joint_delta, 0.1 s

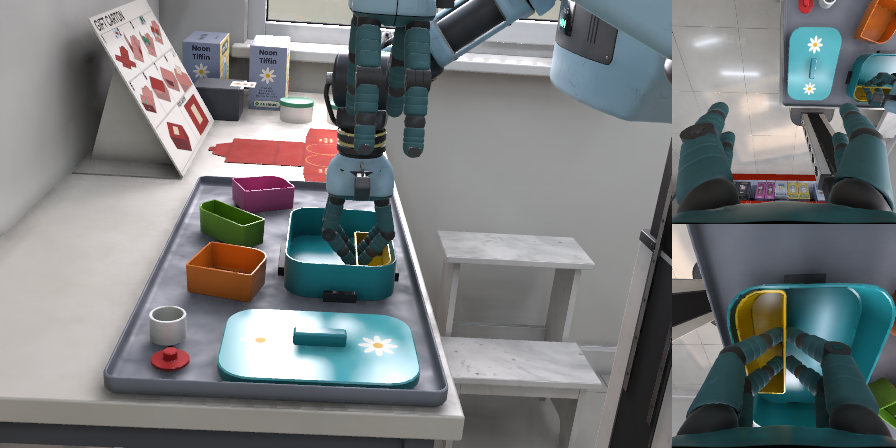R joints 50 16 -76 101 54 -97 79, 364 11 39, -3 1 -100, 100 -3 -3, 0, tips 19 -6 130, 19 7 131, -19 7 131, -19 -7 130. L joints 65 70 -44 124 -84 113 -38, 378 287 279, 0 0 -100, 0 -100 0, 112, tips 19 66 131, 19 -66 131, -19 -66 131, -19 66 131. Torso joints 780. Base. Camera 447 909 422, -6 -93 -36, -100 4 6

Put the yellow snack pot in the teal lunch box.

R498501497498498504495500t500514493i500478488m500478488r500522488 B500500500
